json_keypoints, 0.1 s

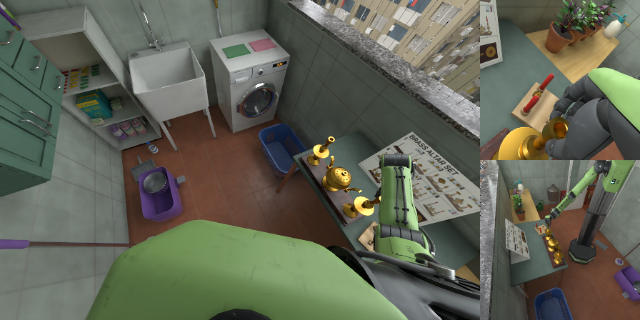R 399 -550 298, 0 0 -100, -63 -78 0, 22, tips 16 29 124, 25 67 125, 4 66 124, -10 41 58. Base. Camera 114 11 978, 47 9 -88, 18 -98 0
{"arm": {"points": [398.9, -550.6, 418.3, 412.0, -533.8, 298.3, 385.4, -566.6, 298.2], "thumb": [16.0, 29.0, 124.0], "index": [25.2, 66.7, 125.4], "middle": [4.1, 66.0, 124.3], "ring": [-10.2, 41.1, 57.9]}, "base": [0.0, 0.0, 0.000]}

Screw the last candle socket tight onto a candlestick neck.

{"arm": {"points": [397.5, -548.3, 418.0, 408.8, -541.3, 298.0, 386.0, -556.4, 298.1], "thumb": [17.0, 44.0, 120.0], "index": [23.2, 58.7, 123.5], "middle": [5.1, 59.1, 122.3], "ring": [-10.2, 41.1, 58.3]}}
